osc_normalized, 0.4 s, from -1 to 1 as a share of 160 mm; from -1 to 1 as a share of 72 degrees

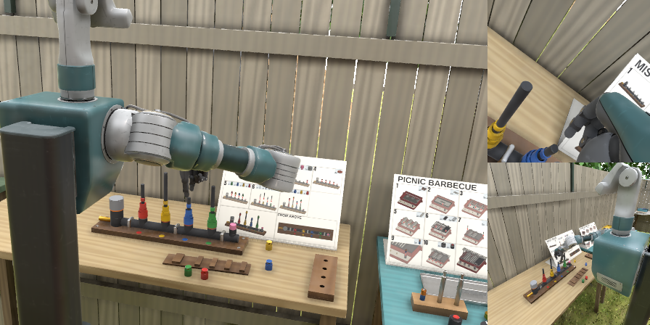R 520 -98 180, 6 2 -100, 100 0 6, 19, tips 15 23 125, 15 71 125, 6 44 74, -10 40 66, -22 39 59. Base. Camera -869 -568 745, 93 20 -30, 22 -97 5

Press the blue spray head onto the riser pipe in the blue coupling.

[-0.369, -0.042, 0.042, -0.009, 0.030, 0.000, 0.60, 0.000, 0.000, 0.000, 0.000, 0.000, 0.000, 0.000, 0.000, 0.000, 0.000, 0.000, 0.000, 0.000, 0.000, 0.000, 0.000, 0.000, 0.000]
